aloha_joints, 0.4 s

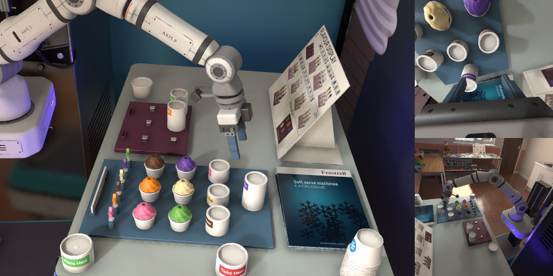R joints 26 45 68 2 52 -6, 712 -307 145, 24 -8 -97, 35 94 1, 74. Torso joints 501. Camera 496 -1275 853, 11 81 -57, 99 -10 6
[0.449, 0.791, 1.194, 0.038, 0.903, -0.109, 0.68, 0.501]

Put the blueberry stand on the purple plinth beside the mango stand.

[0.507, 1.000, 0.845, 0.039, 1.037, -0.115, 0.68, 0.501]
